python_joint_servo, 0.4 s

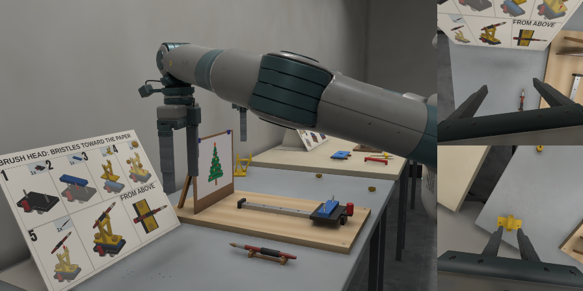R joints 111 43 -111 47 -75 96 -10, 726 -529 953, 0 0 -100, -21 98 0, 40. L joints 112 37 -98 81 107 -99 44, 673 263 988, 0 0 -100, 0 -100 0, 128. Torso joints 541. Base. Camera 335 1059 1214, 30 -94 -18, -95 -30 -3
right.servo_j([1.945, 0.747, -1.930, 0.813, -1.304, 1.684, -0.178])
right.gripper.move(0.040)
left.servo_j([1.961, 0.643, -1.706, 1.406, 1.859, -1.719, 0.765])
left.gripper.move(0.128)
torso.move(0.541)
base.move(0.000, 0.000, 0.000)

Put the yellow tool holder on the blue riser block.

right.servo_j([1.902, 0.775, -1.932, 0.877, -1.316, 1.623, -0.130])
